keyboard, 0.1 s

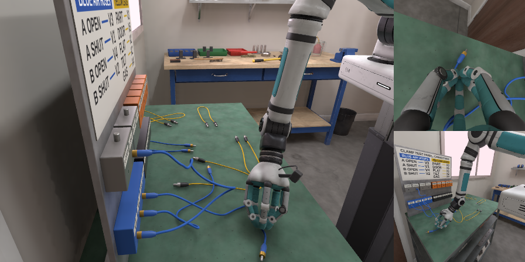R 167 484 464, -19 74 -64, -84 21 50, 9, tips 0 -12 147, 12 -4 147, 7 10 147, -8 11 147, -11 -3 146. Base. Camera 520, 0 45 90, 100 -1 0

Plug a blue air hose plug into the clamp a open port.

> d1 f4 x1 thumb 0 -2 0 index 2 -1 0 middle 1 2 0 ring -1 2 0 little -2 -1 0
